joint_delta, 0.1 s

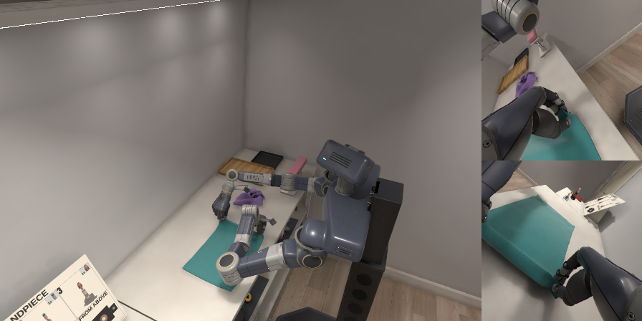R joints 22 68 -64 49 94 -78 -70, 596 -84 48, 0 5 -100, 4 100 5, 2, tips 16 28 124, 23 46 124, 7 45 124, -11 43 56, -22 42 51. L joints 20 68 -88 96 77 -59 -15, 385 -81 46, 0 2 -100, -3 100 2, 5, tips 20 -38 124, 23 -65 124, 8 -52 127, -10 -43 56, -22 -42 51. Torso joints 520. Base. Camera -35 1060 1179, 37 -78 -51, -90 -44 2

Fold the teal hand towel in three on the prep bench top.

R480524488502502503532498t501518494i497492496m497493496r500500500l501499500 L557486508534520507465495t497480493i500501500m496515492r500500500l500500500 T503 B500500500
